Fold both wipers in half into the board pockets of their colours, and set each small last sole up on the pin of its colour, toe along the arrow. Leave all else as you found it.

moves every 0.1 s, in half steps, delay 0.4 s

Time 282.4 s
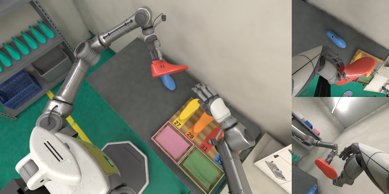C566 R542667320459551576468414540073t511507634i525596635m507596635r488596631e557651188 L504677377532527409500404472020t516468633i525432635m506431635r489433631e408661380

R485492513513502510500 L519492470470490486500t500466486
R486490515511502509500 L520494468473490486500t500467486
R488494513511502509500 L520496467473490486500t500466486r500505499
R489492512512502508500 L518492469476492487500t500467486
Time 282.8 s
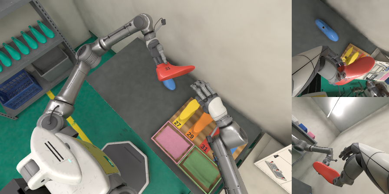C566 R540665324457540581475409532073t511507634i525596635m507596635r488596631e558655190 L510675370540505409493401492020t516468634i525432635m506431635r489433631e407668381

R491494508508502506500 L517492470481492490500t499466486
R493496504505500503500 L515492471488496495500t499466486r500505498
L514490470t499466486
L511490472t499466486i498520493
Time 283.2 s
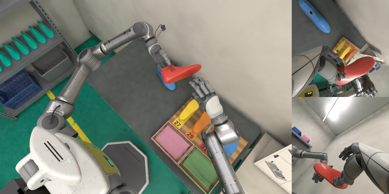C566 R538663327456528585483404523073t511507634i525596635m507596635r488596631e560659194 L516673363547480414483402513020t516468634i525432635m506431635r489433631e404678382

L507492481t499466486
L502494490t499466486
Lt499466485
L496496498t499466485
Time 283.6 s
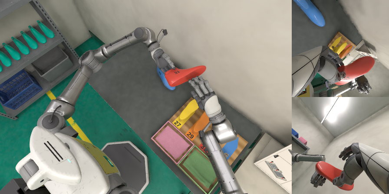C566 R537663328455525586484403521073t511507634i525596635m507596635r488596631e560660195 L520672357548475416481404518020t516468634i525432635m506431635r489433631e406680381

L496496498499498498500t499466485
Lt499466485
Lt498466485
Lt498467485
